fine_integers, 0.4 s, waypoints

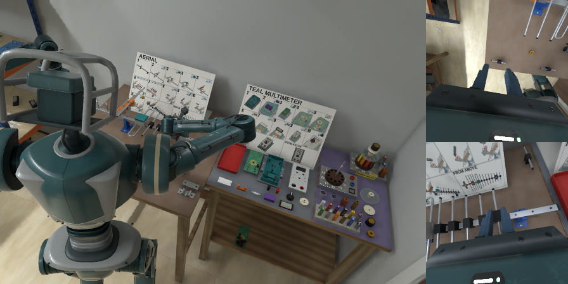R 460 -289 112, 65 -27 -71, -38 -92 0, 17. L 459 198 281, 0 0 -100, -45 -89 0, 36. Base. Camera -536 -269 1056, 70 -12 -71, -5 -99 11
46011,-28874,11192,27214,-5407,11260,1695,45914,19829,28067,30547,-7319,-45,3569,0,0,0

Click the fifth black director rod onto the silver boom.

45998,-28929,10194,27215,-5400,11254,816,45940,19821,28066,30547,-7318,-43,3569,2,1,2
